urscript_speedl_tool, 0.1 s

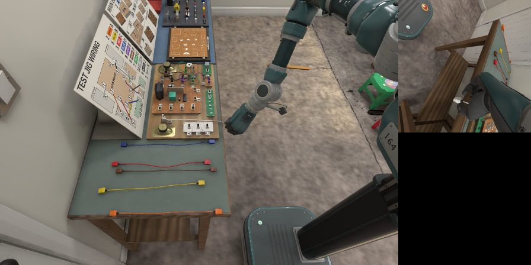R 144 775 576, -37 79 49, -38 35 -86, 12, tips 15 28 124, 15 66 126, 6 44 74, -10 40 66, -22 39 59. Base. Camera 1550, 1 82 57, 100 -1 0

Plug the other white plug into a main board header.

speedl(in_tool([-0.002, -0.006, 0.002, -0.36, 0.07, -0.38]), a=5)
rq_move(224)
set_thumb([0.000, 0.000, 0.000])
set_index([0.000, 0.000, 0.000])
set_middle([0.000, 0.000, 0.000])
set_ring([0.000, 0.000, 0.000])
set_little([0.000, 0.000, 0.000])
set_base([0.000, 0.000, 0.00])
